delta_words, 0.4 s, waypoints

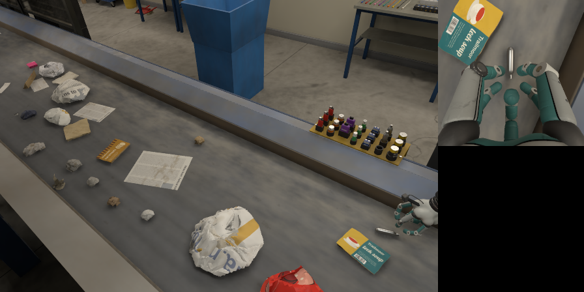R 630 1102 717, -39 91 15, 89 34 31, 36, tips 0 -31 146, 29 -10 147, 15 21 146, 13 -17 93, -25 -8 147. Base. Camera 1189, -6 66 75, 100 8 0

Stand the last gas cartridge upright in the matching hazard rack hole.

R left 29 down 43 away 10 tipaway 0 close 1t500500500i500500500m500501500r500500500l500500500
